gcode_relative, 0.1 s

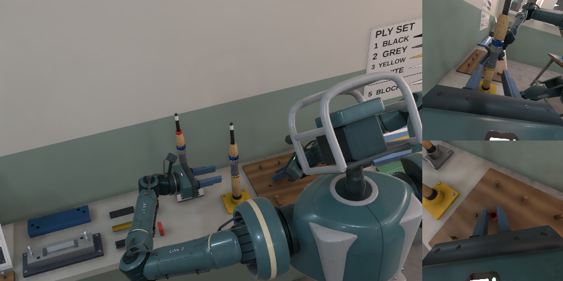R 534 -31 17, 50 50 -71, 71 -70 0, 20. L 483 198 143, 7 -99 -14, -100 -7 0, 42. Base. Camera -699 475 1236, 76 -18 -62, -29 -95 -8

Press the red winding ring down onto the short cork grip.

T1 G91 G1 X0.0 Y0.0 Z0.0 A0.0 B0.0 C0.0 S9.6
